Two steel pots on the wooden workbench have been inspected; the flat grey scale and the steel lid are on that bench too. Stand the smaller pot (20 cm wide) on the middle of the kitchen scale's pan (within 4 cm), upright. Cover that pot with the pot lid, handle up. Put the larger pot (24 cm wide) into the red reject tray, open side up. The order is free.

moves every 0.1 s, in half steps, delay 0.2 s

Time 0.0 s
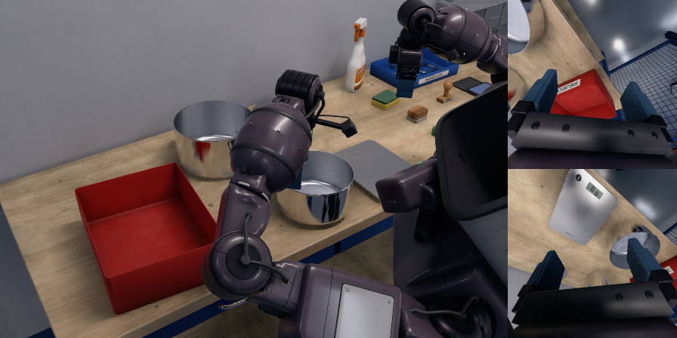C535 R595653563500600500479500402094e670649575 L521656476500600500479500402094e493651405

hold
L500498500
R498502501 L502492499
Re499496513 L504484499501500502500e510482497
Re499492519 L506476498e517474493
Re500490523 L506470500e523466492
R500504500e498488523 L504470501e523468492
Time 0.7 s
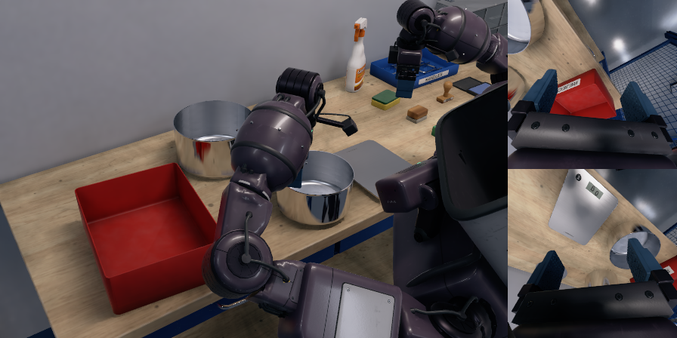C535 R595653564500600500480500402094e670649576 L521654476500600500479500402094e495647404

R494504502499500498500e499486525 L498468501500500500500e525464491
Re501482525 L500462500e528460490
R502500499e504480524 L506454498501500502500e532456489
Re506478523 L504454499e535454490
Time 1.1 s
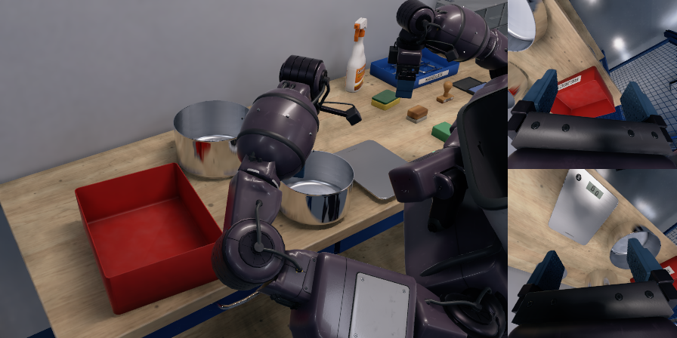C535 R595653564500600500479500402094e670647580 L522648476499600500479500402094e498642403

Re506476521 L500458500e535456490
Re505474519 L496458499e535456490
Re508472514 L498454501e535454492
Re509472512 L500454500e536456494
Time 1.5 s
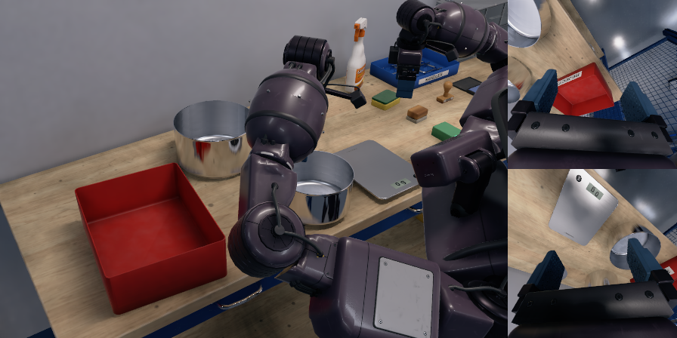C535 R595653564501600500479500402094e672641585 L523638476499600500479500402094e507631401

R502500499e509472510 L498460501e534460495
Re511470509 L494464502e532460495
R500498500e512466507 L496466501e532460495
R502498499501500502500e512466505 L498468501499500498500e528464496
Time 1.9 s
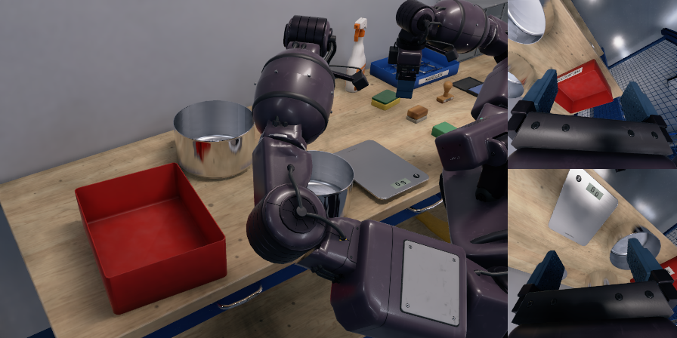C535 R595653564501600500479500402094e673637587 L522630476499600500479500402094e512624400

R500498500e509472504 L498474501e522470498
Re507480502 L494482500e516478498
R498498501e504486501 L494486500e512484499
Re504490501 L496488501500500500500e508488500
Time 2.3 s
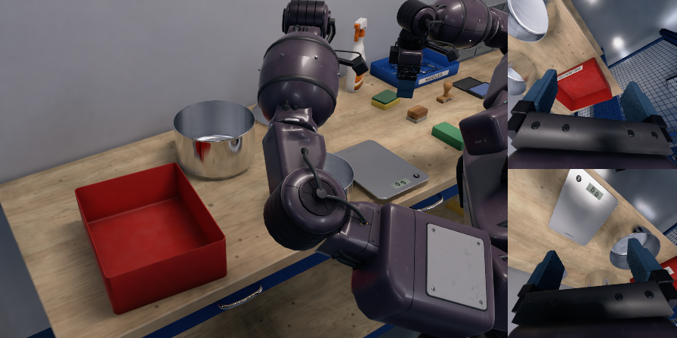C535 R596653563500600500479500402094e675630588 L522623476500600500479500402094e518616399

L501492502
L498500501
hold
hold
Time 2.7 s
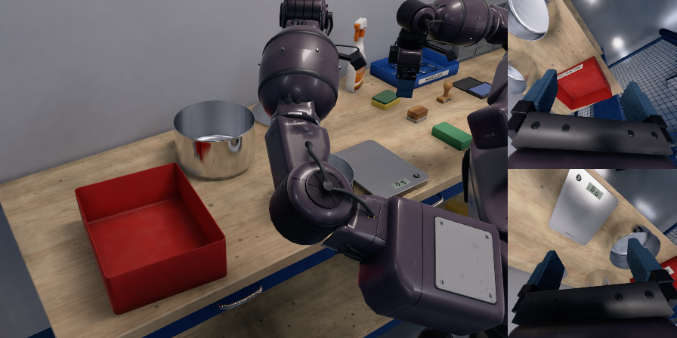C535 R596653564500600500479500402094e676628588 L521621476500600500479500402094e520614399

L504496499500500500500
hold
hold
L498500501
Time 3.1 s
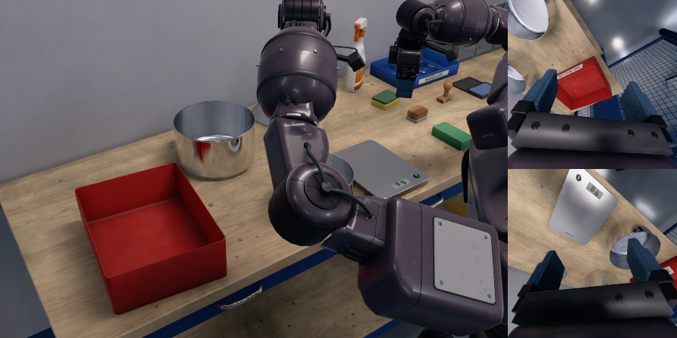C535 R595653563500600500479500402094e676628588 L521622476500600500479500402094e520614399

R500500500
R502500501500502500500
R501502502
R499504504499504502500e503512503
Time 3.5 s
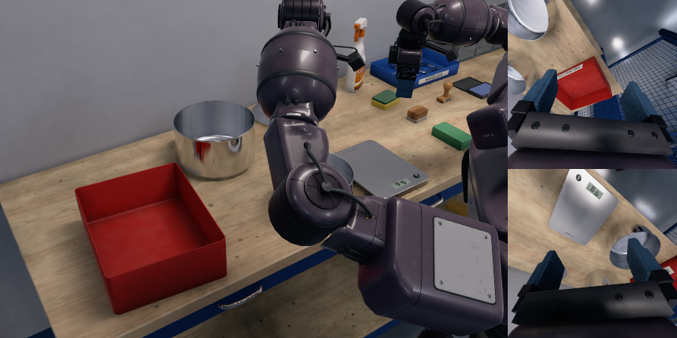C535 R595653564500600500479500402094e676628588 L521621476500600500479500402094e520614399

R497506505499504502500e501514504
R500506506497506503500e503516503
R500508506
R498508507496506501500e503514503
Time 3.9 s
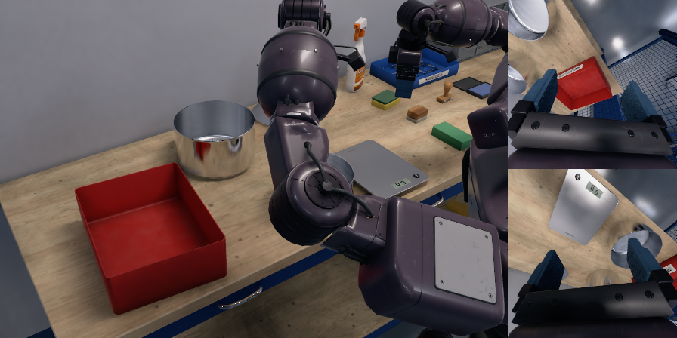C535 R595653564499600499477499403094e676629589 L521621476500600500479500402094e520614399

R498510507496508501500e501518504
R498510509497508503500e501522504
R496512509497508503500e501522504
R496514507497508503500e502526506
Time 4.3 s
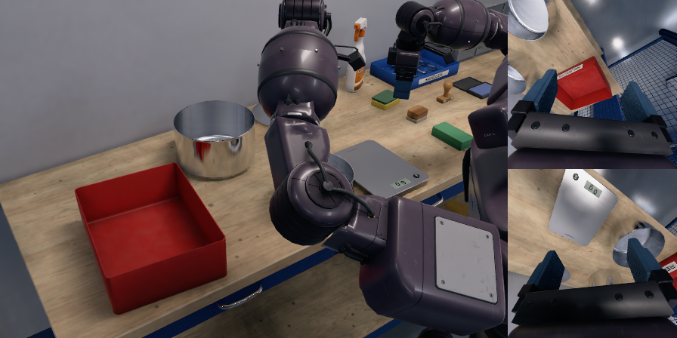C535 R595656566498600497472496404094e677633590 L521622476500600500479500402094e520614399

R496516507495510504500e497528505
R494518508494510502500e498530507
R492518508494510502500e496530507
R489520507494508502500e494532508
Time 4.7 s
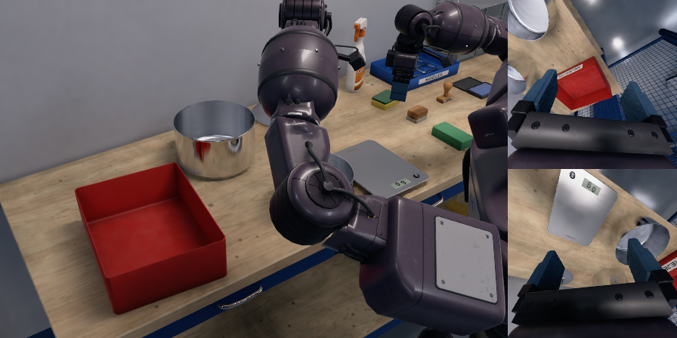C535 R594659567495600494466493406094e677639591 L521621476500600500479500402094e520614399

R489520507493510504500e493534506
R487522506492510502500e489534507
R485524506492510502500e488538508
R482526503492508502500e484540509
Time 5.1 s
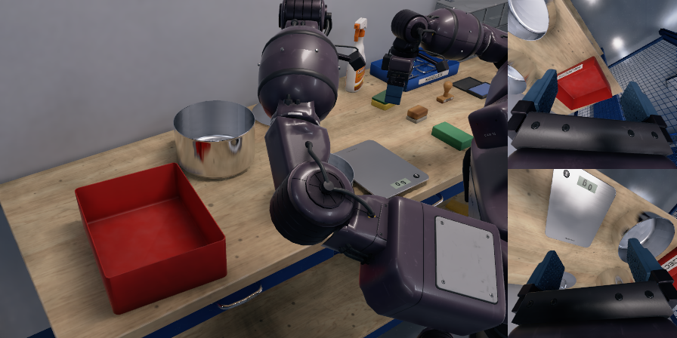C535 R592663569493599489460488409094e675645592 L521621476500600500479500402094e520614399

R482526501492508502500e484540509
R479528500490508503500e481540507
R477528498490508501500e477542508
R474528495492508500500e474542509
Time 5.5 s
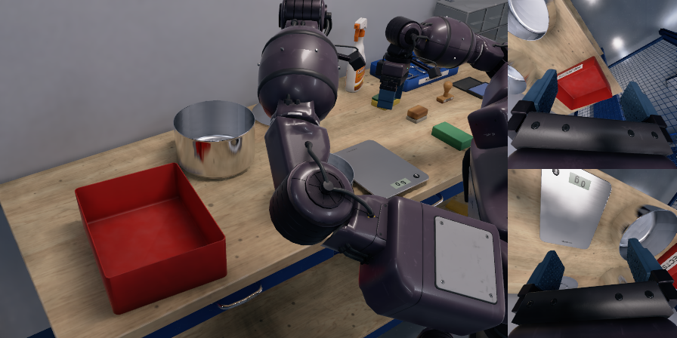C535 R588668569492598484455482412094e672653594 L521621476500600500479500402094e520614399

R469528492492506500500e468540511
R468528490492506500500e467542507
R468528488492506500500e460540507
R465528485492504500500e456540506
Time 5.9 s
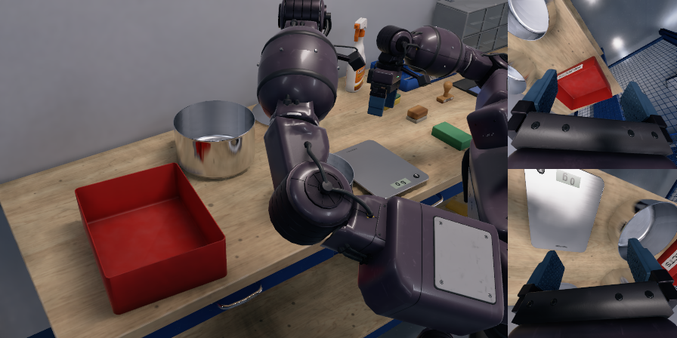C535 R583674568490597478451477416094e665662596 L521621476500600500479500402094e520614399

R462526481491502498500e454538506
R461526478491502498500e450534506
R458524474493502498500e450532506
R455522473496502499500e447530504
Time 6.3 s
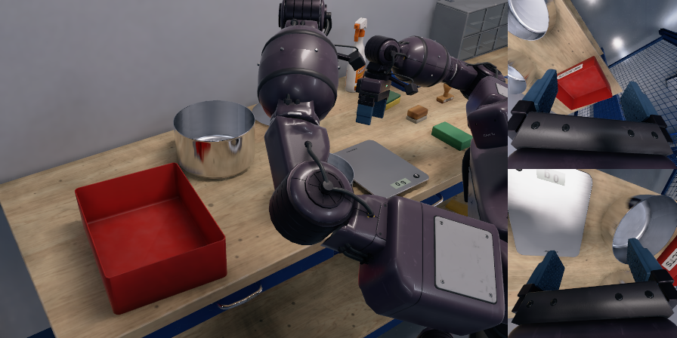C535 R576679565491596473448472419094e656669597 L521621476500600500479500402094e520614399

R457520470496500499500e445526503
R458520466495500497500e445524503
R455518465e438520500
R455514463497498497500e435518499
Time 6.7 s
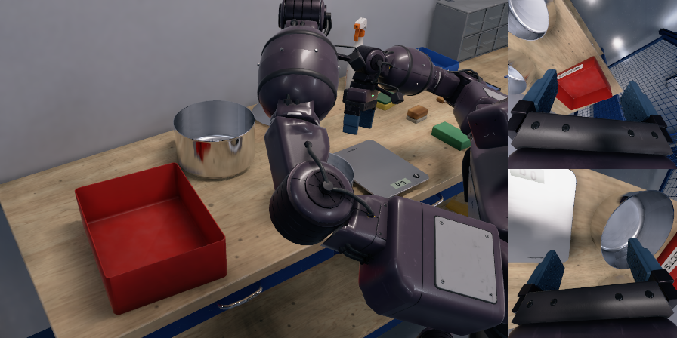C535 R567684559492595470447470420094e645674598 L521621476500600500479500402094e520614399

R456512462e435512497
R456510462499496498500e437508497
R458510460501496498500
R459508457503496497500
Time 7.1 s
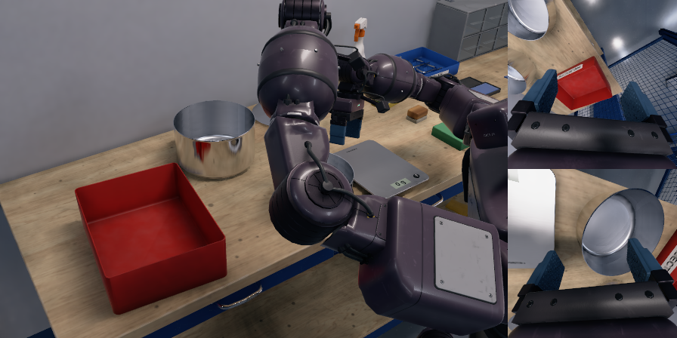C535 R558686553494595468448470420094e635676598 L521621476500600500479500402094e520614399

R462506459503498497500
R464504458503496497500e438494492
R466502460506496498500e440486492
R466502460508496498500e442484491
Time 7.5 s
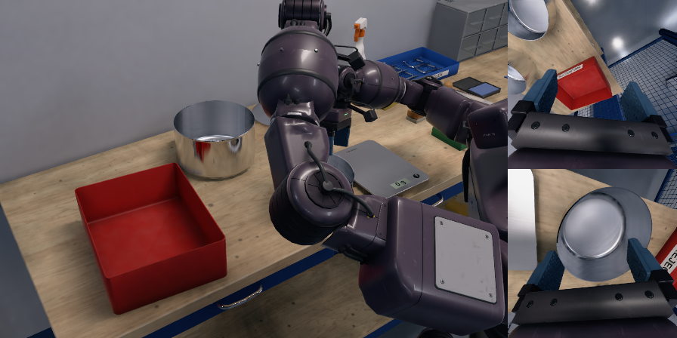C535 R549688544498595470449473418094e619677596 L521621476500600500479500402094e520614399

R469502461508496498500e443484489
R471500462508496498500e445482490
R473498464508498500500e449480489
R474498466508498500500e451480488
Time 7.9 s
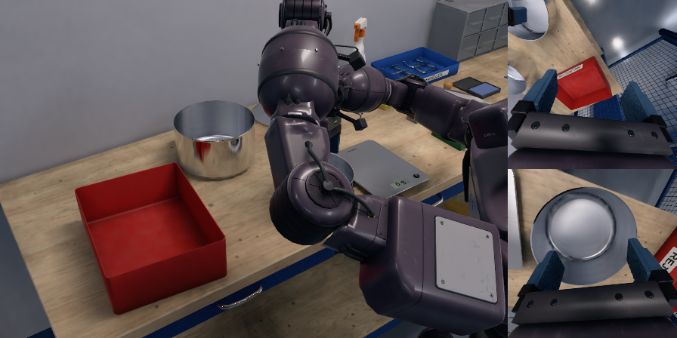C535 R543689536500597474451478416094e610675595 L521621476500600500479500402094e520614399

R476496467508498500500e455478487
R479498470510496499500e457476487
R480496472511498501500e459474488
R482498474511498501500e461476488
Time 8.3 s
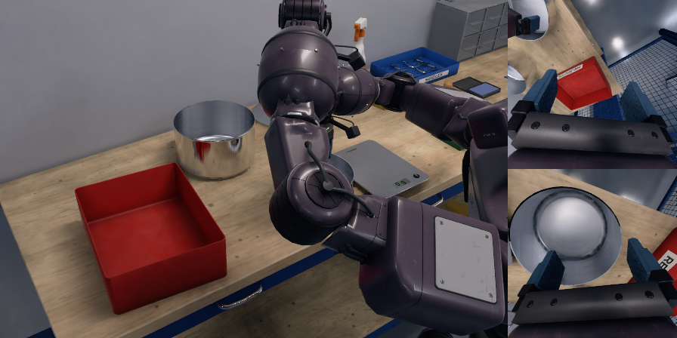C535 R538689529502598481452484414094e597669592 L521621476500600500479500402094e520614399

R483496476508498500500e466476489
R484496479508498500500e470476488
R487494483509498502500e472476489
R489496482509498502500e475478490
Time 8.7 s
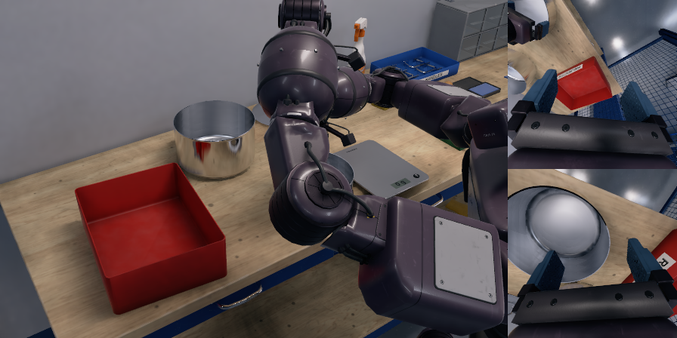C535 R534688524502599488454491412094e590664589 L521621476500600500479500402094e520614399

R489496484509500502500e476480490
R490496486506500500500e481480491
R493496489506500500500e483482492
R493498491506500500500e486484494
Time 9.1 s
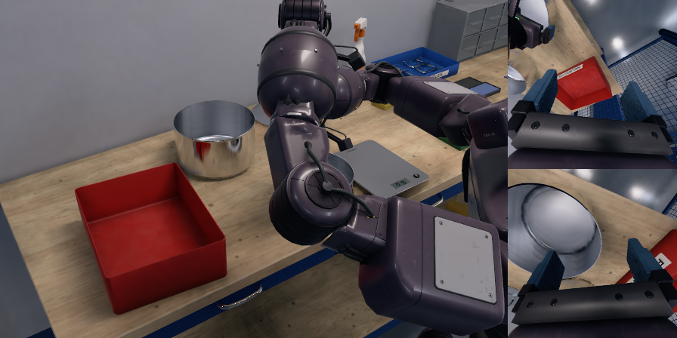C535 R531687521501600494454495411094e586661588 L520622476500600500479500402094e520614399

R494500493504500501500e488488493
R494498493504500501500e490488494
R496498495e493490496
R497498497502500501500
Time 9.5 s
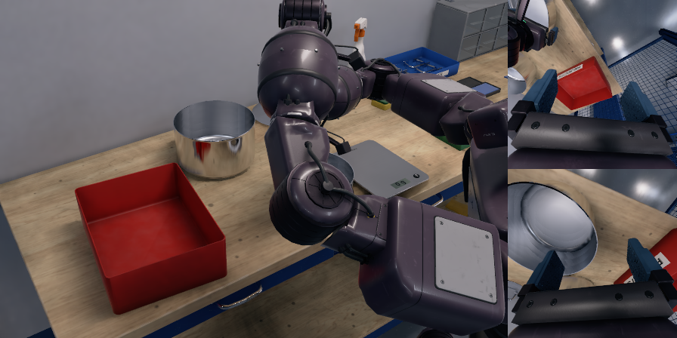C535 R530687518501600498454499411094e583657586 L520622476500600500479500402094e520614399

R498500499
hold
hold
hold
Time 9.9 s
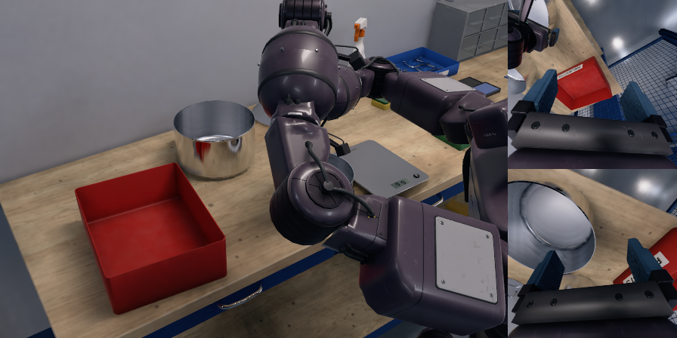C535 R529687518500600500454500411094e582656586 L521621476500600500479500402094e520614399

R498520501500500500460
R496546501500500500460
R497574503500500500460
R495588505500500500460
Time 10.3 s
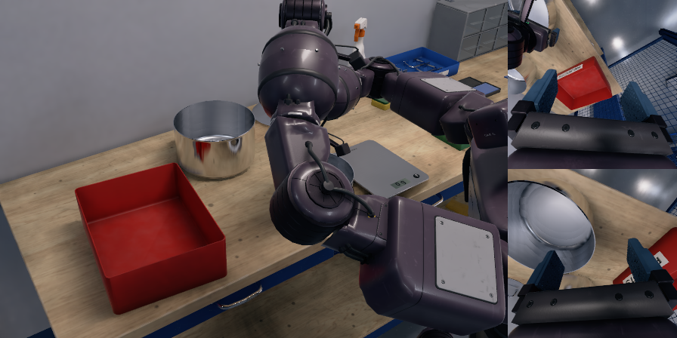C535 R529688518500600500454500411094e582657586 L521621476500600500479500402094e520614399

R495590505
R495578504500500500468
R498562501
R500548500
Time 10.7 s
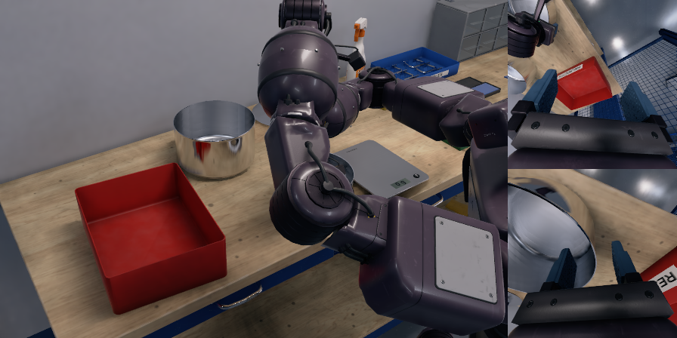C535 R528704519501600500454500411054e583665586 L521621476500600500479500402094e520614399

R500528500
hold
L500500500
R500498500500500500475
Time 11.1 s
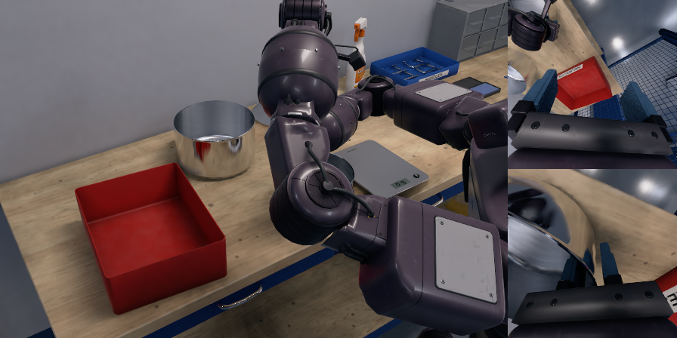C535 R528714519501600500454500411025e584670585 L521621476500600500479500402094e520614399

hold
R500500500
hold
hold
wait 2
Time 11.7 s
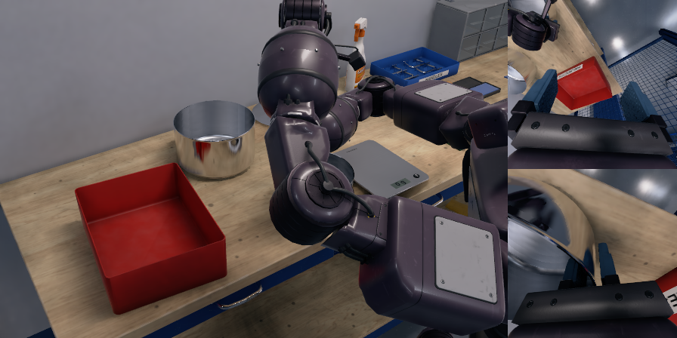C535 R528714519501600500454500411013e584670585 L521621476500600500479500402094e520614399

hold
R498498501
R498486501
R500470500
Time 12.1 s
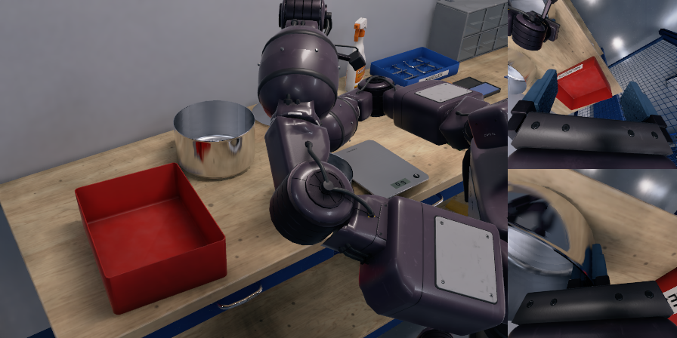C535 R528714519501600500454500411005e584670585 L521621476500600500479500402094e520614399

R501448502
R502432501
R502428499
R499442498
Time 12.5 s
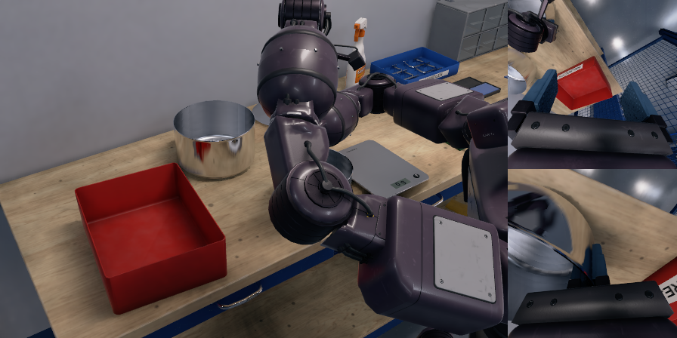C535 R528708519500600497454498411005e585668586 L521621476500600500479500402094e520614399

R500466500
hold
hold
R500496500508500498500
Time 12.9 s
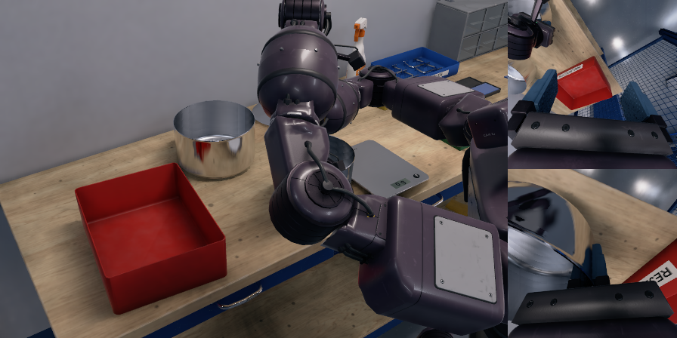C535 R528699518500600498454498411005e583663586 L521621476500600500479500402094e520614399

hold
R502494499507500496500
R502494501507500496500
hold
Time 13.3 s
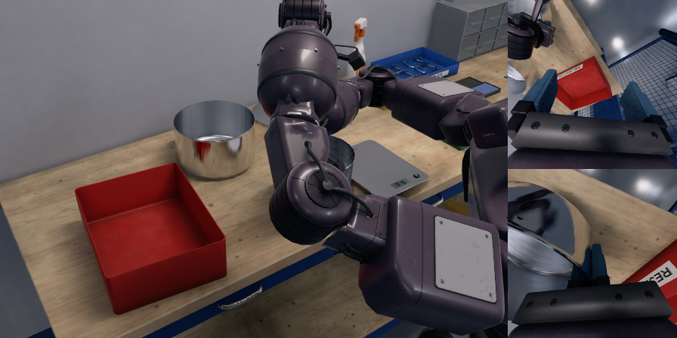C535 R528699518500600499454499411005e583663586 L521621476500600500479500402094e520614399

hold
R513496517505506496500
R527498536505512496500
R543498559506522498500
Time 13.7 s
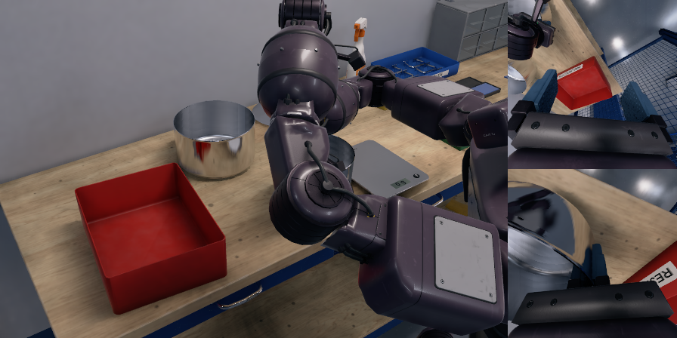C535 R528699519500600500454500411005e583663586 L521621476500600500479500402094e520614399

R553498573508526498500
R560498583507530496500
R564498588507532496500
R565500592505532496500
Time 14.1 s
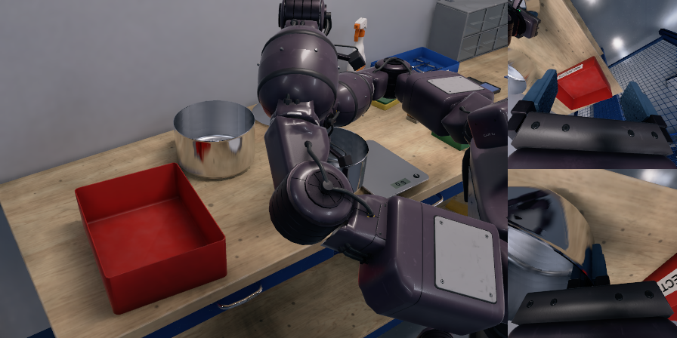C535 R537700531500600500441500419005e595660592 L521621476500600500479500402094e520614399

R563500593507532496500
R564498590507532494500
R566496590507534494500
R564494590505532495500
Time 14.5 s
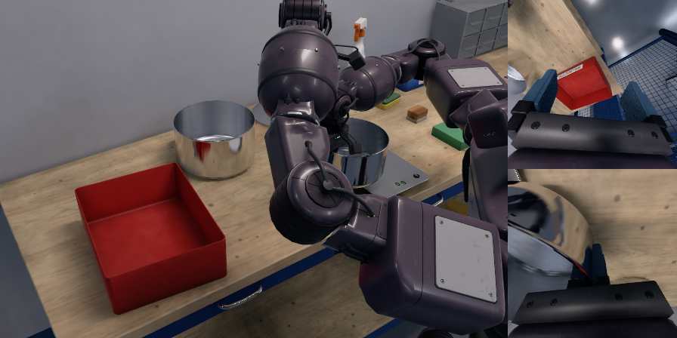C535 R551701551499600500422499437005e623645599 L521621476500600500479500402094e520614399

R562494589505532495500
R552496577506526492500
R541502559506522492500
R524514533
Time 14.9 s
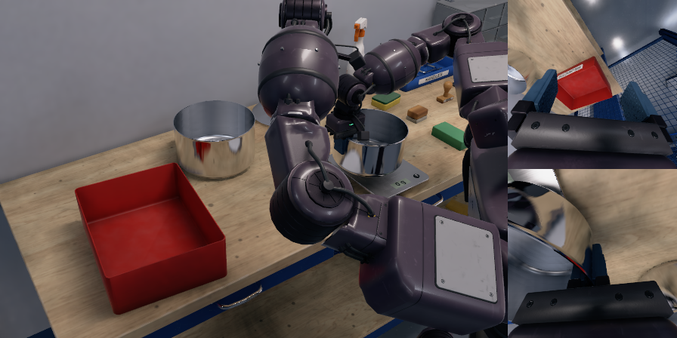C535 R562701566499600500411499454005e638631597 L521621476500600500479500402094e520614399

R509528512
R501532502
R500534500498502499528
R502518499
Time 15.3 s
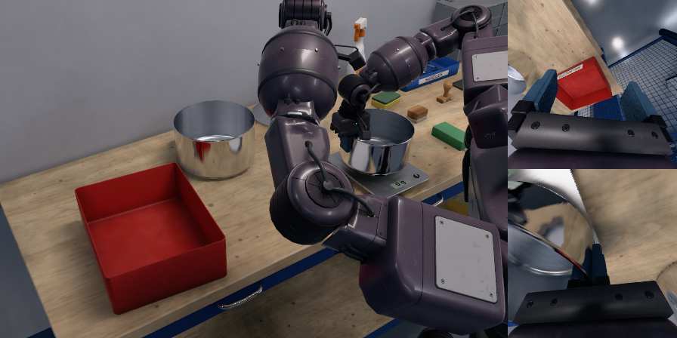C535 R565706572499600501408500460005e643625595 L521621476500600500479500402094e520614399

R504506499499500496500
hold
hold
hold
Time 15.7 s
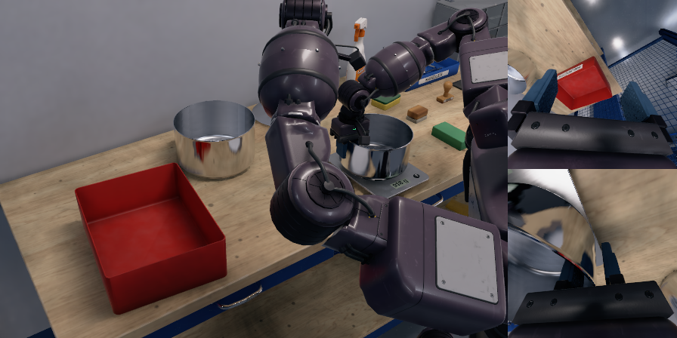C535 R566709572500600500408500461033e641628596 L521621476500600500479500402094e520614399

hold
R500498500
hold
hold
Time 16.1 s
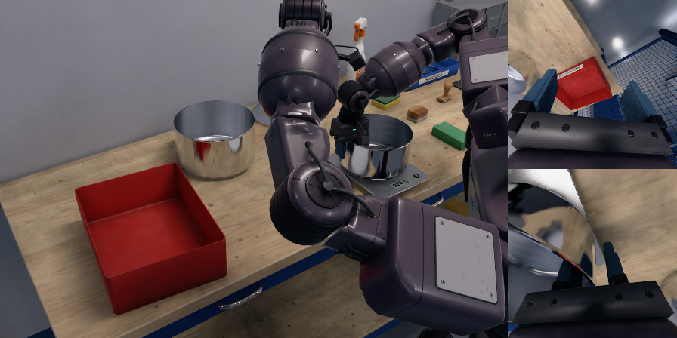C535 R566709572500600500408500461033e641628596 L521621476500600500479500402094e520614399

hold
R500480500
R500458500
R498426501
R492410500500502500512
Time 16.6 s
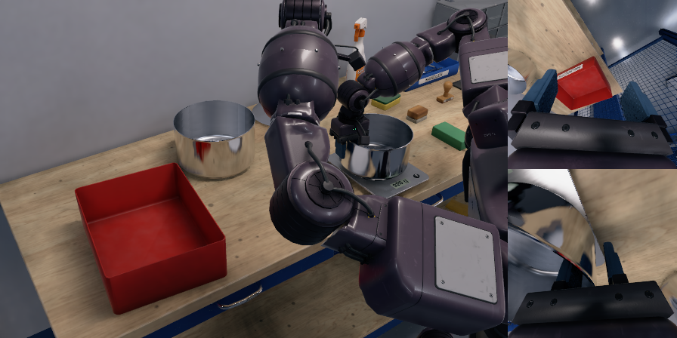C535 R566708572501600500408500461033e642627596 L521621476500600500479500402094e520614399

R465416510500510500500
R435440520500518500500
R407472530500524500500
R393492532500526500500e407592525
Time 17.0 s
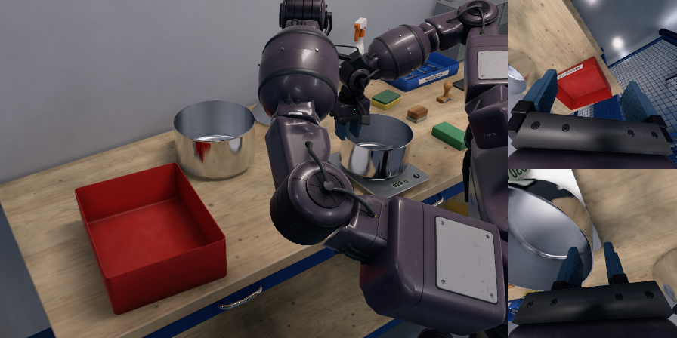C535 R563692573500600500407500463033e644622594 L521621476500600500479500402094e520614399

R388500531500528500500e398588515
R388500531500530500500e400572505
R390504530500530500500
R388504531502530499500
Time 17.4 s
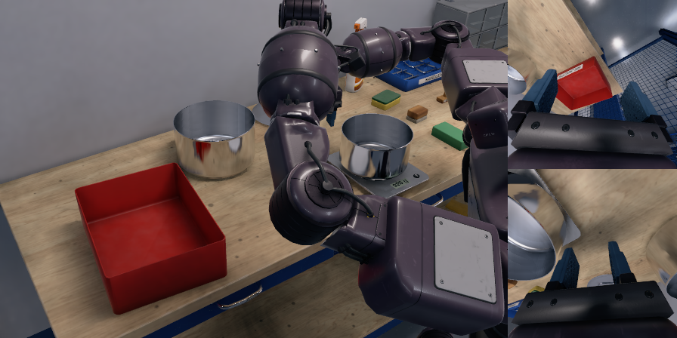C535 R543688579500600500402500480045e628639599 L521621476500600500479500402094e520614399

R386506531502530499500
R383504534502530501500
R387504533502528501500
R398502528502526501500
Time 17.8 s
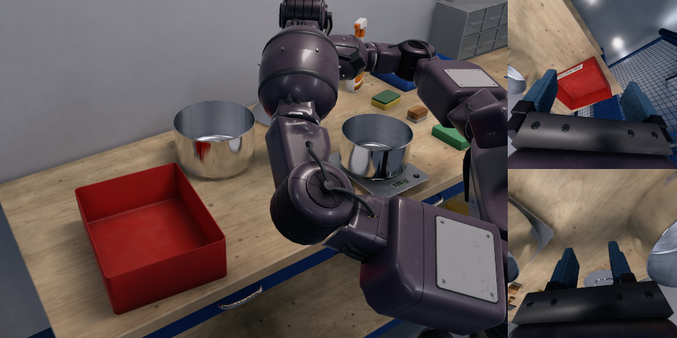C535 R518689587501600499400501503045e601652595 L521621476500600500479500402094e520614399

R422506519502520501500
R448512514502512501500
R475510509502506501500
hold
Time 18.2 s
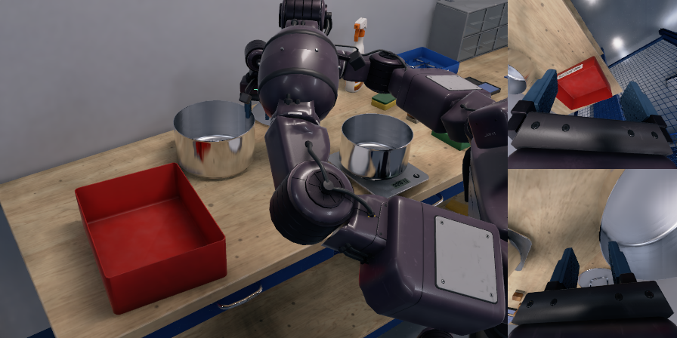C535 R501689591501600499402501518045e587654589 L521621476500600500479500402094e520614399

R498502501
R500502500500500500500
hold
R500508500
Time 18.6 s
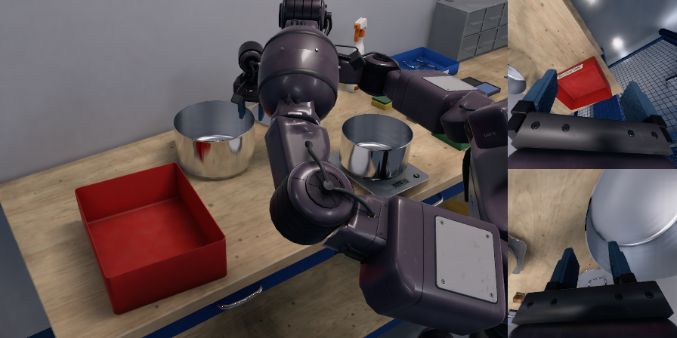C535 R498690592500600500402500521045e584655587 L521621476500600500479500402094e520614399

R502520499
R502538499
R500554500
R500562500
